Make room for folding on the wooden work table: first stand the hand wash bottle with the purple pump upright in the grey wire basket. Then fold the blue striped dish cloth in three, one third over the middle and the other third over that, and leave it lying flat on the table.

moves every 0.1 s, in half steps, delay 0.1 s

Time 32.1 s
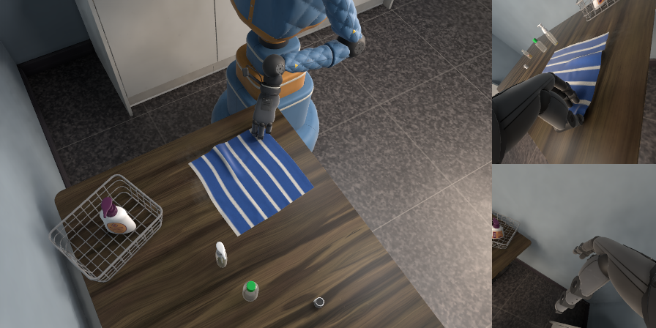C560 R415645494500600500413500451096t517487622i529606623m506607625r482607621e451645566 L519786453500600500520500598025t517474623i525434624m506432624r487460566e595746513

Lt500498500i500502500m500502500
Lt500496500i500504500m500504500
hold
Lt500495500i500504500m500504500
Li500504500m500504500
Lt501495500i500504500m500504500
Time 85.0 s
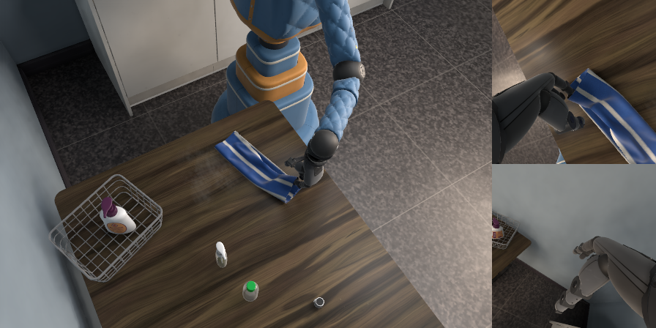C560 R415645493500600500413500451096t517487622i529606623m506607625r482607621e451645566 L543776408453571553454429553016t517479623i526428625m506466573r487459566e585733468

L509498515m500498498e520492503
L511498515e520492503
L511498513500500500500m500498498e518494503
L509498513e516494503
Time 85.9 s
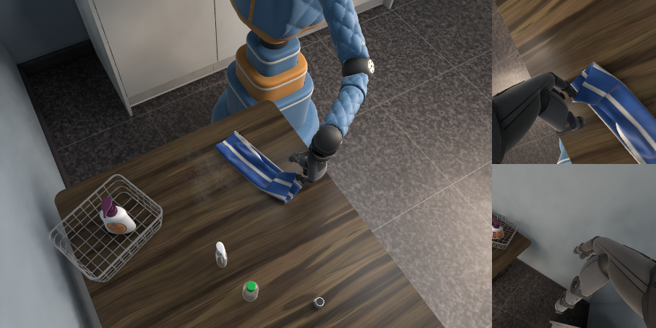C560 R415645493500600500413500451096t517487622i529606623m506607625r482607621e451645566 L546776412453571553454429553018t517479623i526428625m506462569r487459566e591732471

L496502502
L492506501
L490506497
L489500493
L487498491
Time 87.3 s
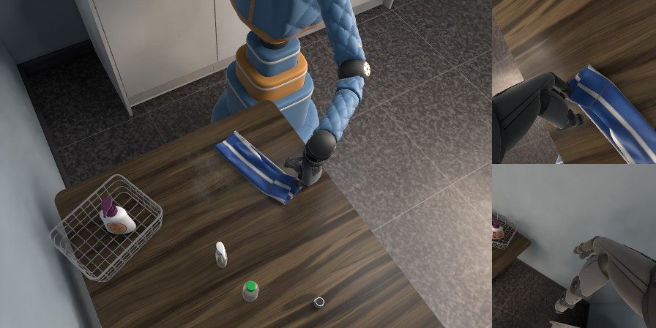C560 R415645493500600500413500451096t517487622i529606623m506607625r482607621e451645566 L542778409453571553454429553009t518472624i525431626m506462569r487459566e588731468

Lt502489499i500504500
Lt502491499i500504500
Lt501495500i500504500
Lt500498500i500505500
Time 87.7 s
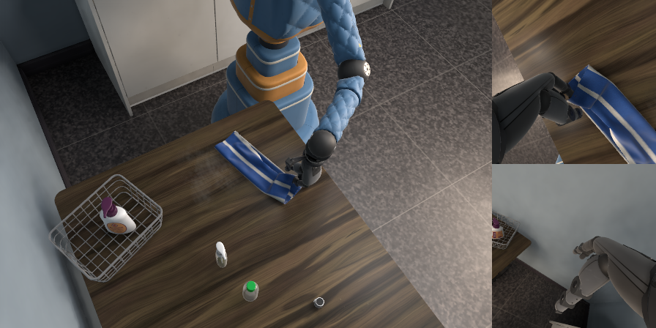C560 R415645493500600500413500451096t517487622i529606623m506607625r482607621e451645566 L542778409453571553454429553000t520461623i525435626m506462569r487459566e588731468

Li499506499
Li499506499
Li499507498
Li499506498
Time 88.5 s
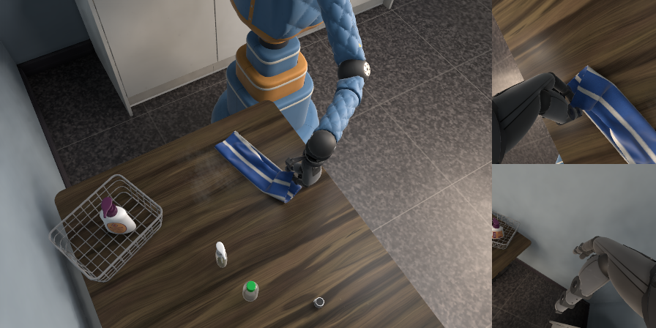C560 R415645493500600500413500451096t517487622i529606623m506607625r482607621e451645566 L542778409453571553454429553000t519461624i524446624m506462569r487459566e588731468

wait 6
L506496494
L511496485
L513494481
L513494481
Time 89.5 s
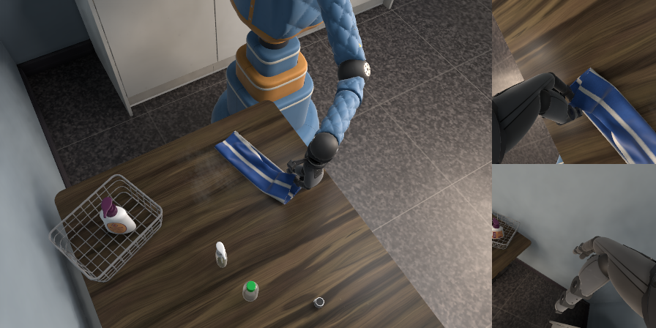C560 R415645493500600500413500451096t517487622i529606623m506607625r482607621e451645566 L544778406453570553454429553000t519461624i524446624m506462569r487459566e587730466

L513496481
L511496483
L507496491
hold
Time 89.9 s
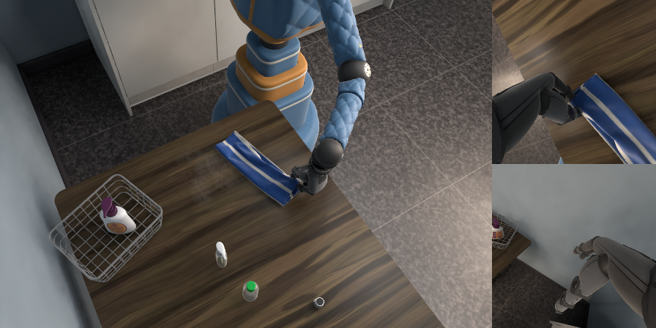C560 R415645493500600500413500451096t517487622i529606623m506607625r482607621e451645566 L546778402453570553454429553000t519461624i524446624m506462569r487459566e587728464

hold
L500496502
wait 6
L500488502
L498480500
L498476498
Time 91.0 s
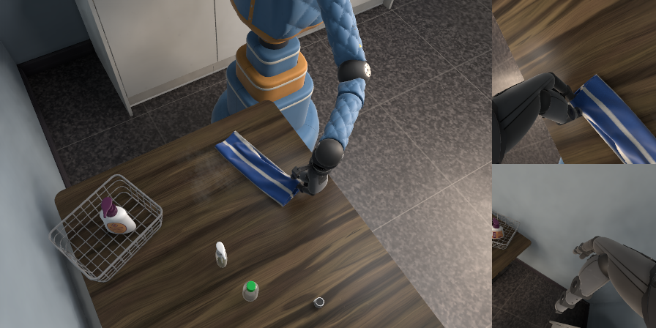C560 R415645493500600500413500451096t517487622i529606623m506607625r482607621e451645566 L546777402453571553454429553000t519461624i524446624m506462569r487459566e587728464

L498478500
L504494504
L511510509
L513518511
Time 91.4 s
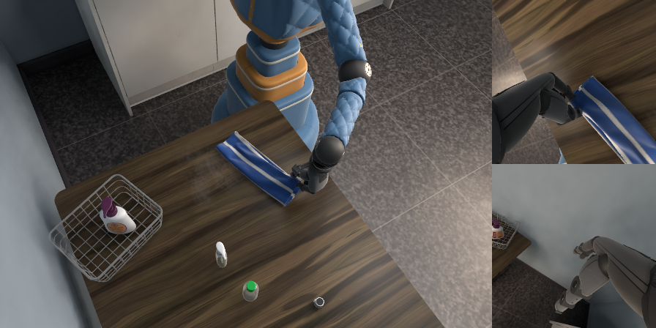C560 R415645493500600500413500451096t517487622i529606623m506607625r482607621e451645566 L546774401453571553454429553000t519461624i524446624m506462569r487459566e587727463

L511520507
L506520504
L502518500
L500510500
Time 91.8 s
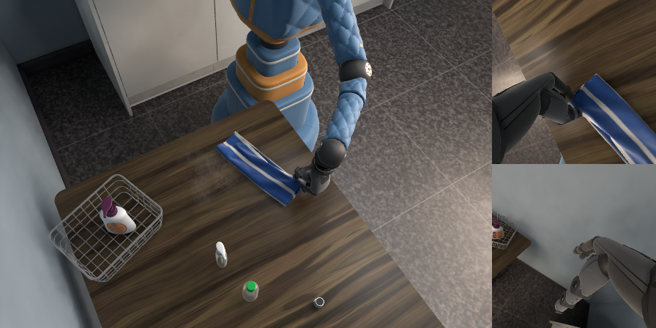C560 R415645493500600500413500451096t517487622i529606623m506607625r482607621e451645566 L548780402453571553454429553000t519461624i524446624m506462569r487459566e587728464

hold
hold
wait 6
Lt499507500
L500496502t499508500
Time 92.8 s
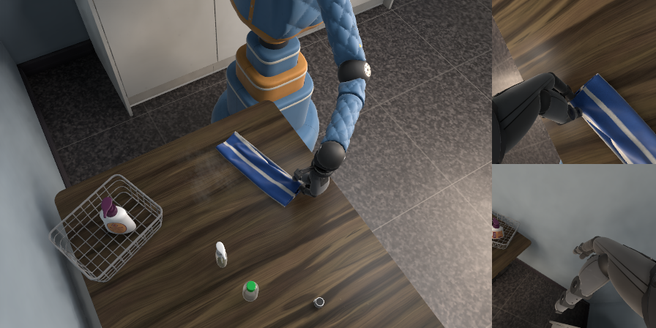C560 R415645493500600500413500451096t517487622i529606623m506607625r482607621e451645566 L548781402453571553454429553000t519461624i524446624m506462569r487459566e587728464

Lt499508500
Lt499510500
Lt498511500
Lt498511500
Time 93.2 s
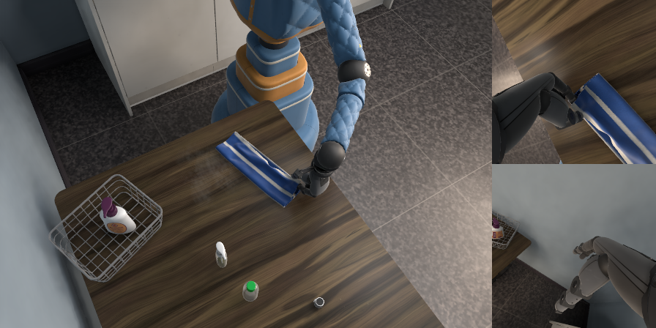C560 R415645493500600500413500451096t517487622i529606623m506607625r482607621e451645566 L548781402453571553454429553000t518471624i524447623m506462569r487459566e587728464

hold
hold
Lt500501500
hold
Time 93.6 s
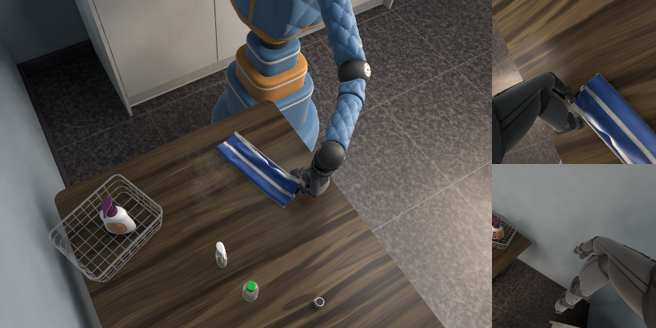C560 R415645493500600500413500451096t517487622i529606623m506607625r482607621e451645566 L548781402453571553454429553010t516481624i524447623m506462569r487459566e587728464

hold
L512498495
L521498487
L527496482
L527492480
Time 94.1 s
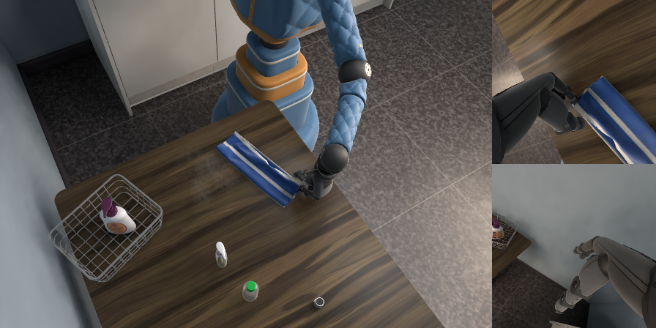C560 R415645493500600500413500451096t517487622i529606623m506607625r482607621e451645566 L551781400453570553454429553010t516481624i524447623m506462569r487459566e587727463

L527480482
L523466484496502496500
L514452493489510491500
L500442502483518487500
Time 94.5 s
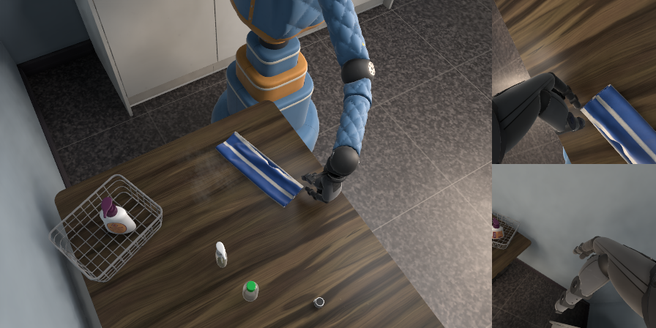C560 R415645493500600500413500451096t517487622i529606623m506607625r482607621e451645566 L556777396455572552453431555010t516481624i524447623m506462569r487459566e588724461

L495436508479520485500
L493438511479520487500
L493446511483516489500
L495458508487512491500
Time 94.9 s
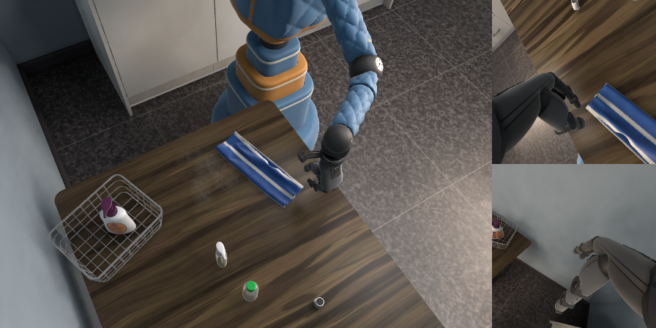C560 R415645494500600500413500451096t517487622i529606623m506607625r482607621e451645566 L555764396470584546456445572010t516481624i524447623m506462569r487459566e593722462

L496476506494508494500
hold
hold
hold
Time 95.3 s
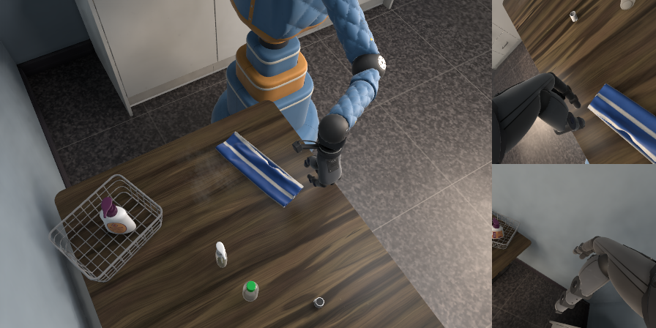C560 R415645493500600500413500451096t517487622i529606623m506607625r482607621e451645566 L555761397476587543458450576010t516481624i524447623m506462569r487459566e595721462

L505480508494506498500t500497500i502482502m500492536
L507464514488514497500t500503500i502476502m500466554
L509452519484520493500t500509500m500455548
L511446521479524491500t500515500i502478500m500454522
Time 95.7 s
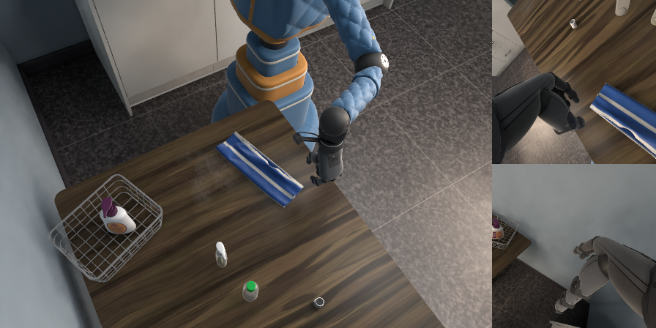C560 R415645493500600500413500451096t517487622i529606623m506607625r482607621e451645566 L556756398480590540462456581027t516481624i526429625m506447614r487459566e597721464

L511442521480526493500t500518500i502480500m500471505e533488516
L511444521480524493500t500518500i502481500m500478501
L509452517484520493500t501518498i502482499m500481500
L507464516488516495500t501513498i501487498m500485500
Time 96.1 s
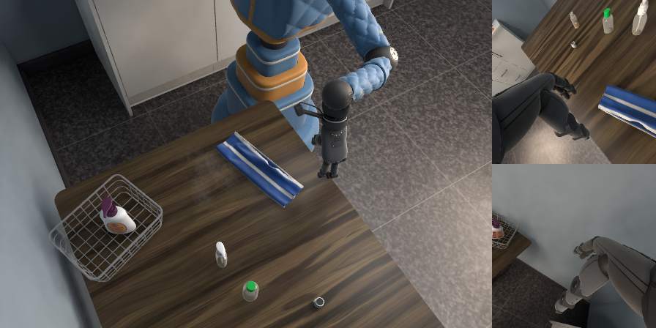C560 R415645494500600500413500451096t517487622i529606623m506607625r482607621e451645566 L558745402492596527476472593082t516503624i528404625m506404625r487459566e604719468

L505480510
hold
L500496502500500500500
L500496502
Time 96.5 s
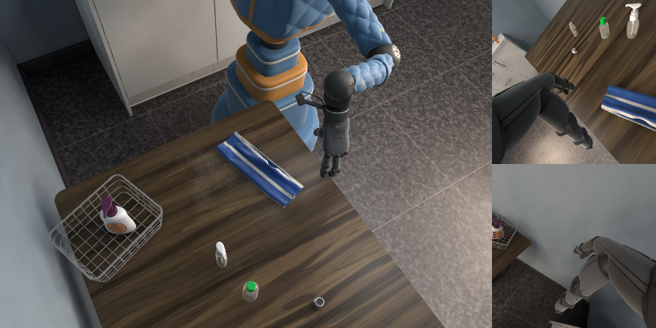C560 R415645493500600500413500451096t517487622i529606623m506607625r482607621e451645566 L559741403495597524481476595096t517513622i529394623m506393625r487459566e606719469

hold
hold
hold
hold
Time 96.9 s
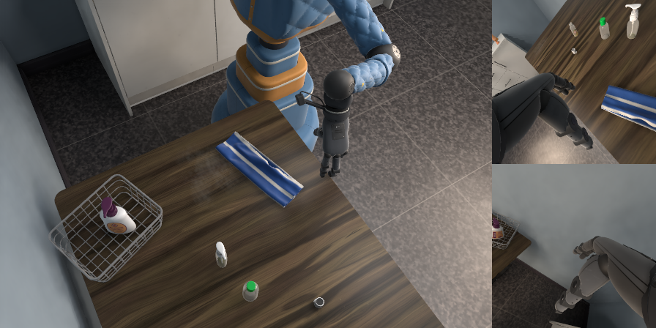C560 R415645493500600500413500451096t517487622i529606623m506607625r482607621e451645566 L559741403495597524481476595096t517513622i529394623m506393625r487459566e606719469

hold
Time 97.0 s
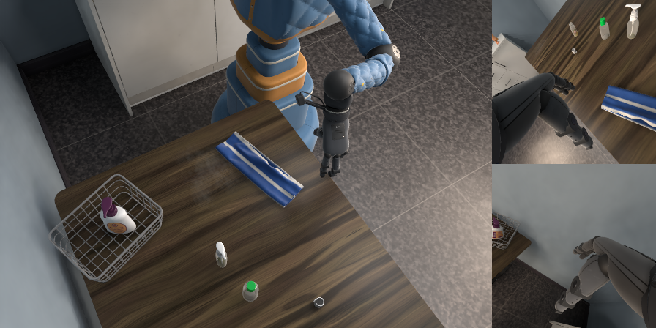C560 R415645493500600500413500451096t517487622i529606623m506607625r482607621e451645566 L559741403495597524481476595096t517513622i529394623m506393625r487459566e606719469

hold
hold
hold
hold
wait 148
done
